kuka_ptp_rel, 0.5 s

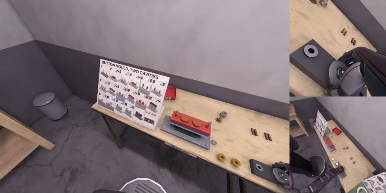R joints 101 89 -134 100 -115 23 -153, 417 -439 15, 0 0 -100, 100 1 0, 48, tips 12 9 105, 18 69 105, 3 70 105, -10 69 102, -23 66 91. Torso joints 679. Base. Camera 123 30 561, 63 30 -72, 43 -90 0

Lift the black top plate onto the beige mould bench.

PTP_REL {A1 -0.40, A2 -0.53, A3 -0.23, A4 -0.50, A5 -0.14, A6 -0.65, A7 0.45}
GRIP(53.1)
SET_thumb({thumb_x -1.0, thumb_y -48.2, thumb_z 16.0})
SET_index({index_x 1.7, index_y 29.2, index_z 6.2})
SET_middle({middle_x 0.0, middle_y 17.1, middle_z 3.7})
SET_ring({ring_x -0.7, ring_y 7.6, ring_z 0.8})
SET_little({little_x -0.6, little_y 5.7, little_z -0.2})
